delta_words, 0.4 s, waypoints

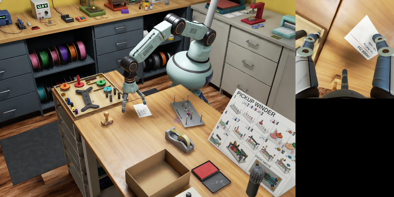R -92 987 1408, 0 100 0, 55 0 -84, 142, tips 0 -82 147, 71 41 146, -71 41 146. Base. Camera 1824, 0 56 83, 100 -1 0

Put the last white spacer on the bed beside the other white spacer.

R right 1 down 8 away 1t500499500i500500500m500500500
